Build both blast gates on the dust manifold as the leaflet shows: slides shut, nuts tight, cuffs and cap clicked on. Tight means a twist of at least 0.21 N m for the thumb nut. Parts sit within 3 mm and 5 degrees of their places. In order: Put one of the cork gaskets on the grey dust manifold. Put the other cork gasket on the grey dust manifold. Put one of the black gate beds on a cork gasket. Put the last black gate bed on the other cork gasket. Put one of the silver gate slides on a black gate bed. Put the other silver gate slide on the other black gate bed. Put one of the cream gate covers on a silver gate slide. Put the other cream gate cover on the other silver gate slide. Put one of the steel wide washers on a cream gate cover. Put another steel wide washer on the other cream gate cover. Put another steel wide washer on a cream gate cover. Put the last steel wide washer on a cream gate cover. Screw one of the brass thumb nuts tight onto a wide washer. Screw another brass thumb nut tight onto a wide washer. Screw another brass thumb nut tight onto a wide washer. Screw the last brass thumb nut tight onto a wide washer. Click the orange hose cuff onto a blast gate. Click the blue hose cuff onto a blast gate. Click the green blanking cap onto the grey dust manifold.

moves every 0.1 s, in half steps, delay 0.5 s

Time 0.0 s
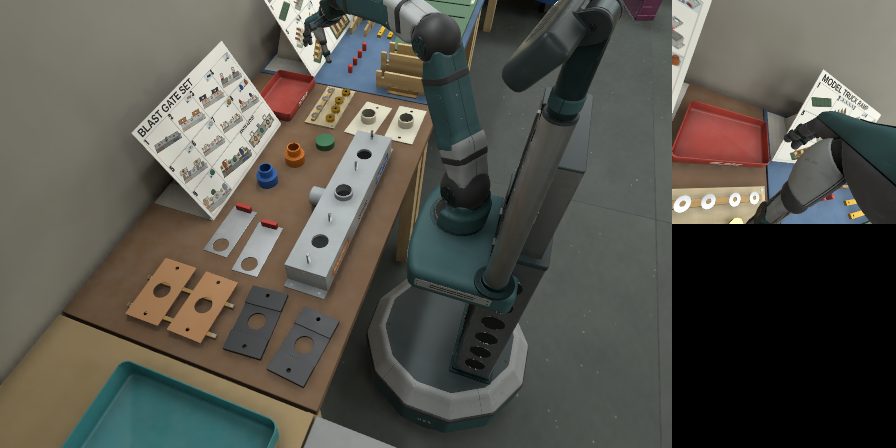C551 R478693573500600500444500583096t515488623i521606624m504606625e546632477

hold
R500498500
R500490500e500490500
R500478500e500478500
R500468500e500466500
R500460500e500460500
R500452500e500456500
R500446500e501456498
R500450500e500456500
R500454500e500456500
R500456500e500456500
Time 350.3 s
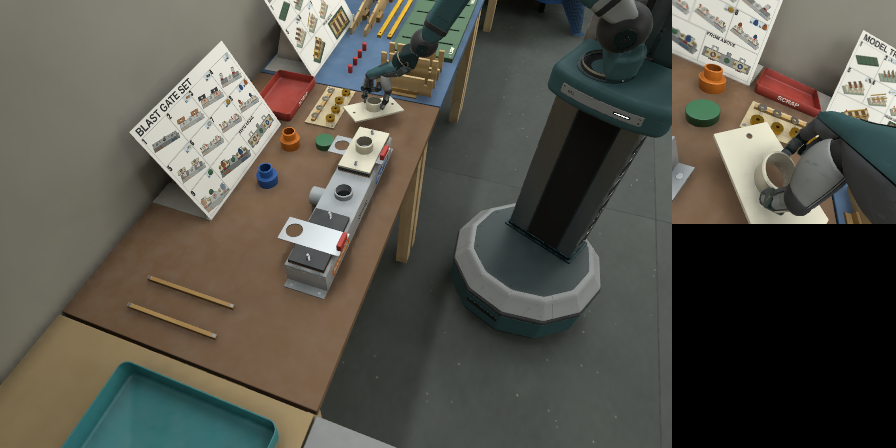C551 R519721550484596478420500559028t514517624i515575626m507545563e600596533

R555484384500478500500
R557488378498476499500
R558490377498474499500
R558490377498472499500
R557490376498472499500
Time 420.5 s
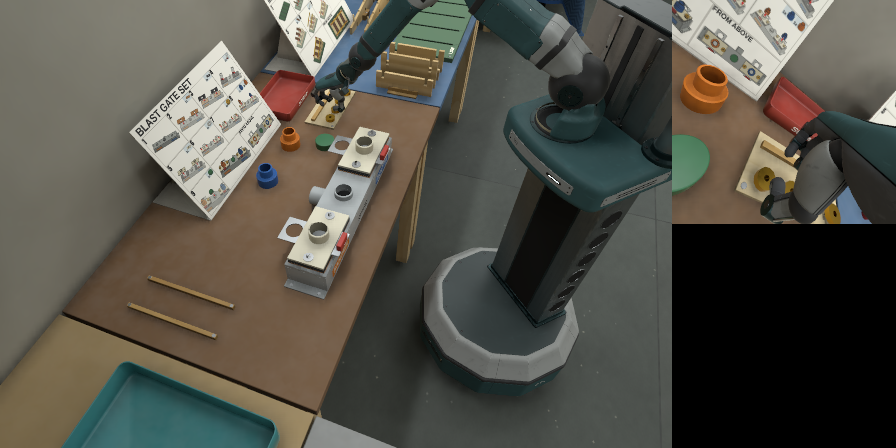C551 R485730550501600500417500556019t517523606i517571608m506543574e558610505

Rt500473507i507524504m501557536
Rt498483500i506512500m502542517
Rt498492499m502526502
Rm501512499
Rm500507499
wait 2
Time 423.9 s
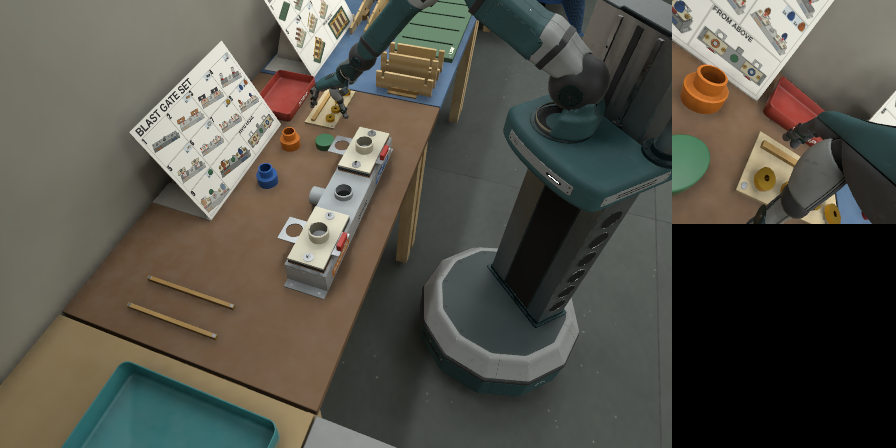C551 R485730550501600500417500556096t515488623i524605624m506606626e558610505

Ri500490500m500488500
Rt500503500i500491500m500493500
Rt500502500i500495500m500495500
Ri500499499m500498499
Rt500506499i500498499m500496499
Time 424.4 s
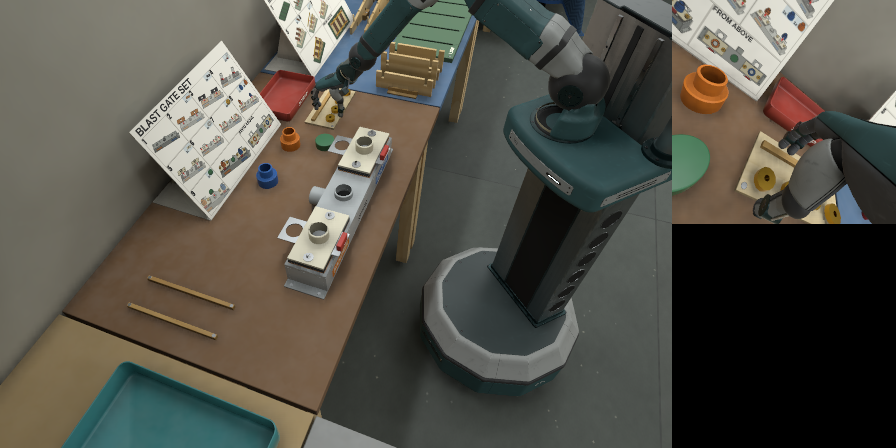C551 R485730550501600500417500556062t515510625i524586626m506587626e558610505

Rt500501500i500498500m500499500
R500502500t500504499i500496500m500497500
R500514503t500499500i500500501m500500501
R501530506i500501500
R502540504
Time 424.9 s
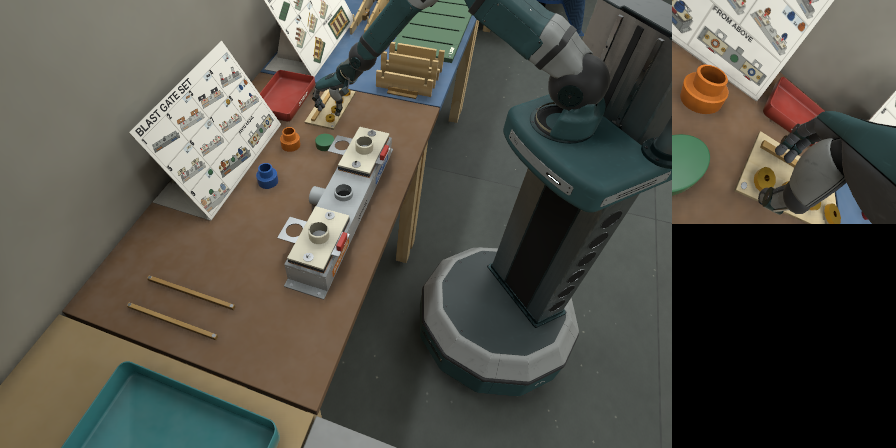C551 R485730550501600500417500556043t515518624i524576625m506576625e558610505

R500536500
R500522500m500500499
R500508500
hold
Rt500504500i500495500m500495500
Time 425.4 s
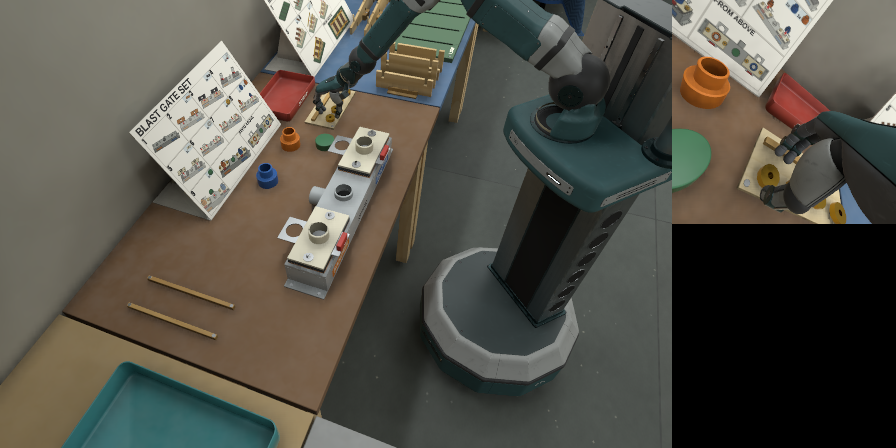C551 R485735551501600500417501556041t515519624i524575625m506575626e557614506

Rt500505500m500496500
Ri500495500m500496500
Rt500504500i500495500m500496500
Rt500504500i500495500m500496500
Ri500495500m500496500
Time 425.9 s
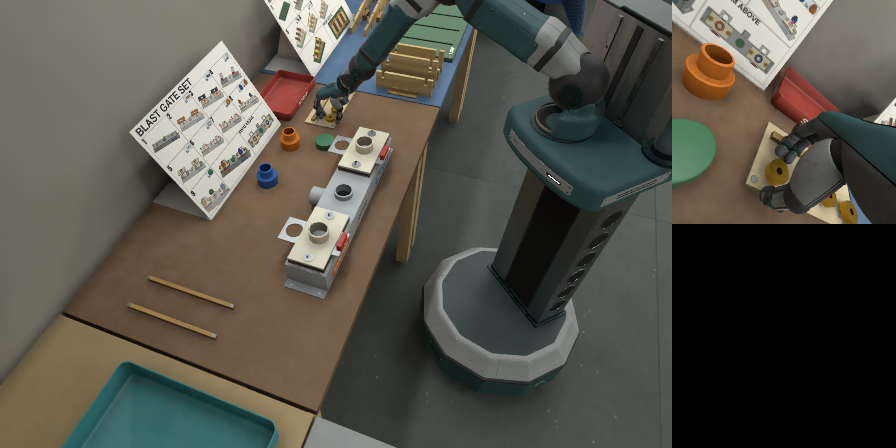C551 R485738551501600500417500556039t515520624i524574625m506574625e556616507

Rt500504500i500495500m500496500
Rt500499500i500499500m500496500
Rt500501500i500499500m500501500
Rt500505499i500497499m500499499
Rt501510498i499495499m500498499
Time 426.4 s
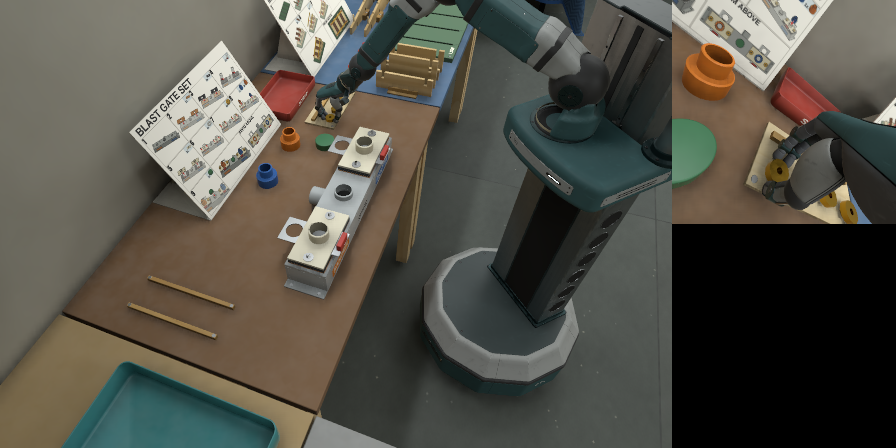C551 R485738551501600500417500556026t515526624i524566625m506567625e556616507

Rt501510498m500496499
Rt501510498i499495499m500496499
R500498500i499494499m500496499
R500484500
R501468498t501510498i499494498
R510458488m500495499
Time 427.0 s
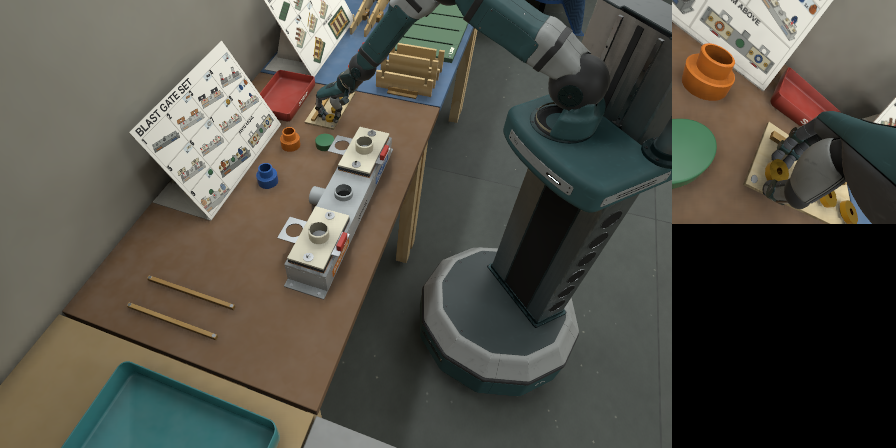C551 R485738551501600500417500556023t515527624i524565626m506566625e556616507

R520454473i499494498
R537456453500496500500t501511497
R549458434500494500500
R561458421498492499500
R567456413498492499500
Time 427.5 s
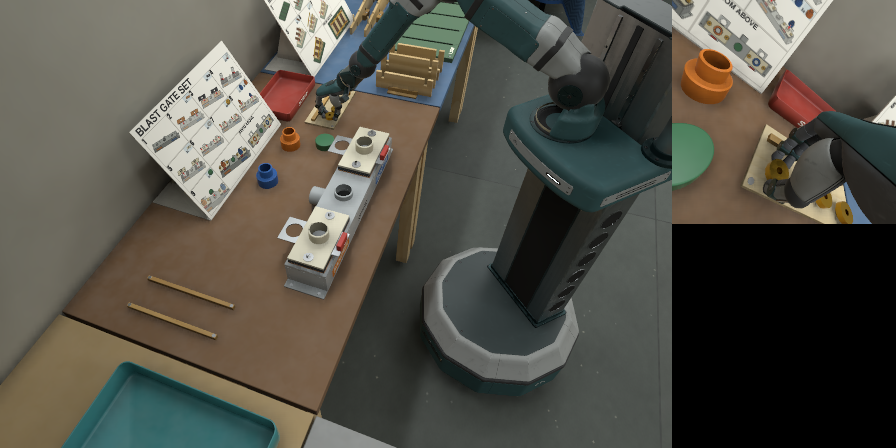C551 R485734551500600500417500556023t515527624i524564626m506565625e558612505

R568456409498490499500
R568458409500490497500
R563464415500490497500
R554472426498490499500
R539486444498492499500
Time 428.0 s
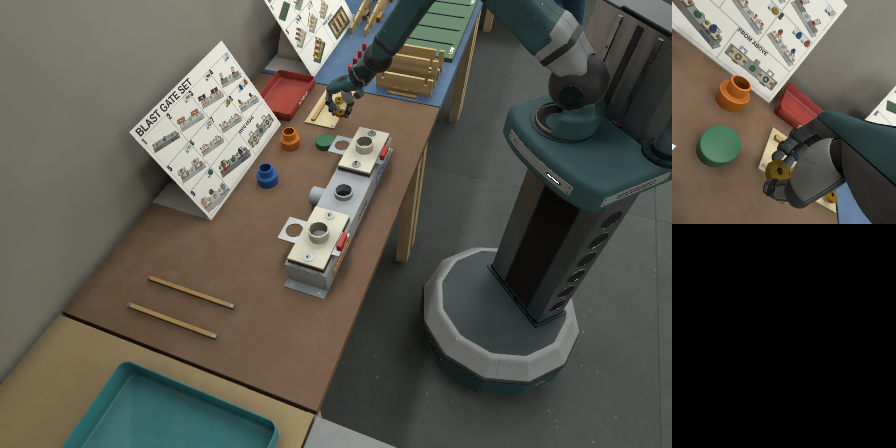C551 R497722535500600501415500552022t515527624i524564626m506565626e566594496

R525500464
R510506482498498499500
hold
R500500497
hold
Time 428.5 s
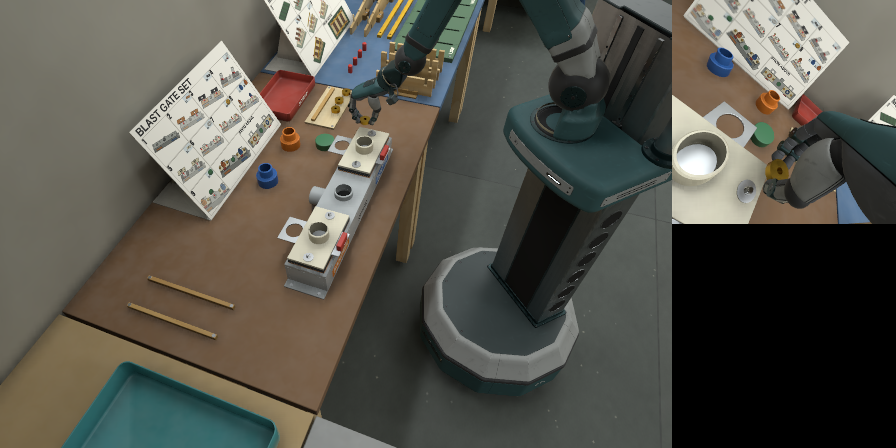C551 R513713514500600501411500545022t515527624i524564626m506565626e577582485

hold
R500502500502498501500
R502504501505498504500
R502506501506496505500
R502506501505496504500
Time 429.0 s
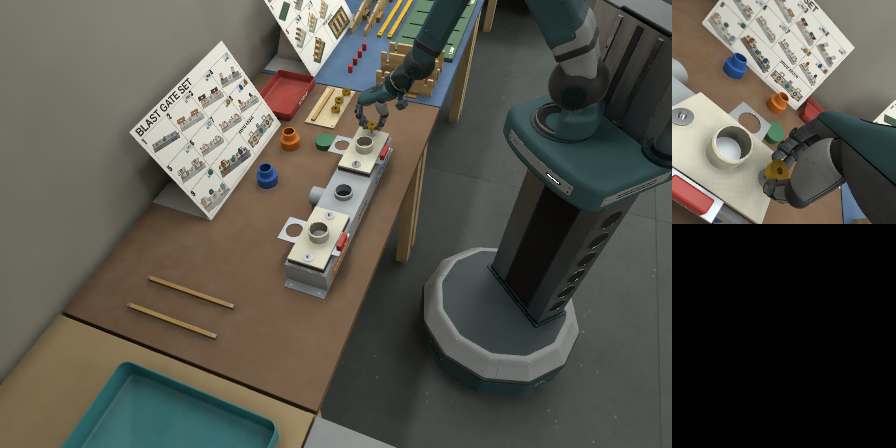C551 R516713510501600500410501543022t515527624i524564626m506565626e577581484

R502506501503498503500
hold
hold
hold
R500502500
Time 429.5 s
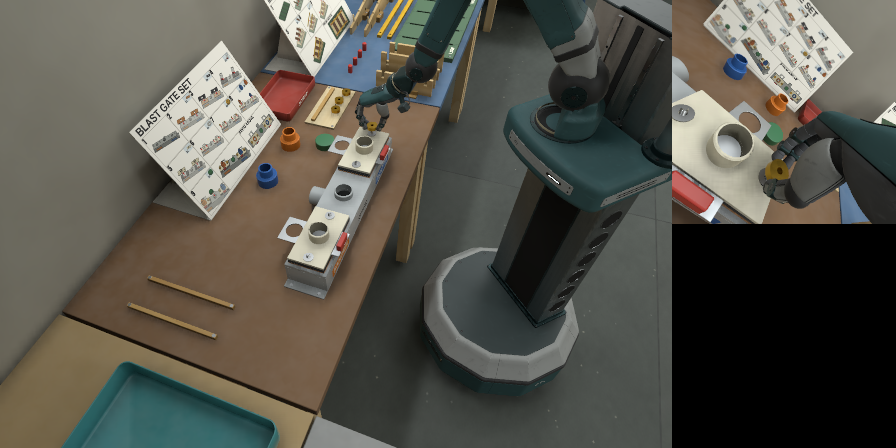C551 R516715510498600504409497541022t515527624i524564626m506565626e576582484

R500506500
R500510500
R500510500
hold
hold
R498504499495504496500t501508498i499495499m500496498
